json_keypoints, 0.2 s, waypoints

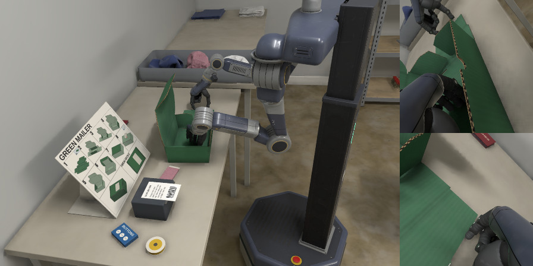R 530 -54 20, -11 -1 -99, 82 56 -10, 34, tips 15 13 124, 14 80 125, 6 44 74, -10 40 66, -22 39 59. L 371 235 18, 20 11 -97, -56 83 -2, 61, tips 15 -8 124, 21 -84 125, 4 -85 125, -13 -85 122, -28 -88 110. Base. Camera -254 1123 812, 47 -69 -56, -85 -52 -8
{"right": {"points": [542.7, -53.2, 139.6, 507.5, -69.6, 22.9, 551.8, -39.3, 17.7], "thumb": [15.0, 12.9, 124.0], "index": [13.6, 80.1, 125.4], "middle": [6.4, 43.8, 74.3], "ring": [-10.0, 39.9, 66.0], "little": [-21.7, 38.9, 59.4]}, "left": {"points": [347.3, 221.4, 134.9, 348.6, 268.4, 17.3, 393.8, 200.9, 18.8], "thumb": [14.7, -8.2, 124.3], "index": [21.2, -84.3, 125.2], "middle": [4.0, -84.7, 125.3], "ring": [-12.8, -85.0, 121.6], "little": [-27.8, -88.1, 109.5]}, "base": [0.0, 0.0, 0.000]}

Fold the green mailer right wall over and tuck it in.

{"right": {"points": [539.2, -67.9, 142.5, 506.0, -67.4, 24.1, 550.5, -36.6, 24.1], "thumb": [14.9, 13.1, 124.0], "index": [15.8, 81.4, 125.6], "middle": [6.4, 43.9, 73.6], "ring": [-10.1, 39.9, 66.0], "little": [-21.5, 38.9, 59.4]}, "left": {"points": [350.8, 220.0, 120.1, 354.5, 260.0, 2.3, 391.4, 205.0, 3.4], "thumb": [26.5, -20.1, 124.1], "index": [23.2, -91.3, 126.1], "middle": [4.1, -84.9, 125.3], "ring": [-12.9, -85.2, 121.6], "little": [-28.1, -87.8, 109.5]}, "base": [-0.1, 0.1, 0.001]}
